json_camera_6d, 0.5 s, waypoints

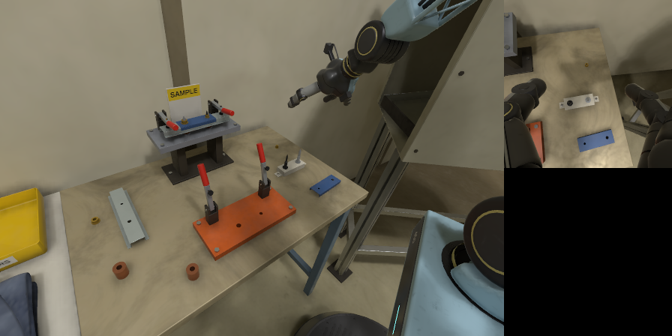R 199 -224 774, -31 18 93, 91 -21 34, 114, tips 0 -73 176, 30 125 157, 0 65 178, -30 125 157. Base. Camera 583, 5 -79 -62
{"arm": {"position": [0.199, -0.224, 0.774], "rotation": [-0.262, -0.960, 0.101, 0.915, -0.213, 0.343], "gripper": 0.114, "thumb": [0.000, -0.073, 0.176], "index": [0.030, 0.125, 0.157], "middle": [0.000, 0.065, 0.178], "ring": [-0.030, 0.125, 0.157]}, "base": [0.000, 0.000, 0.000]}

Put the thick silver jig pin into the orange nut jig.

{"arm": {"position": [0.187, -0.205, 0.804], "rotation": [-0.253, -0.967, 0.016, 0.909, -0.232, 0.345], "gripper": 0.080, "thumb": [0.000, -0.058, 0.176], "index": [0.030, 0.124, 0.157], "middle": [0.000, 0.043, 0.178], "ring": [-0.030, 0.124, 0.157]}, "base": [0.000, 0.000, 0.000]}
